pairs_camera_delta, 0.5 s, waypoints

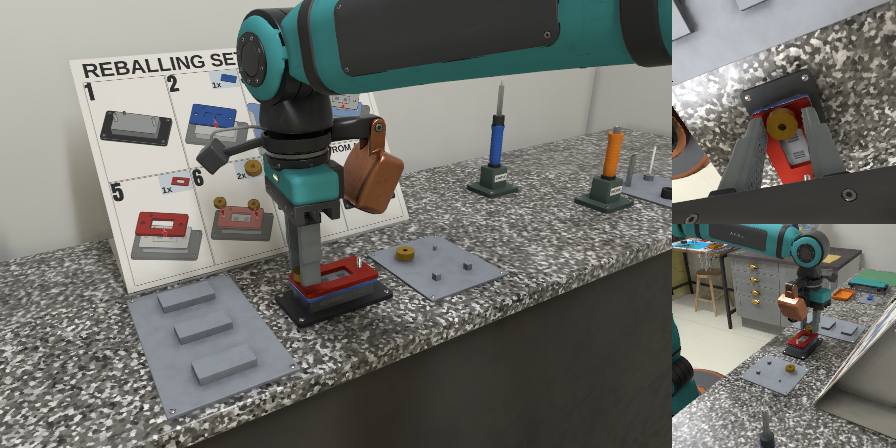R -35 46 574, 3 92 39, -37 -35 86, 31. Camera 1228, -3 -92 -40

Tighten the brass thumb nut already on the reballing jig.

position x=-1 y=+0 z=+0 rotation rx=-2.1 ry=-63.2 rz=-27.2
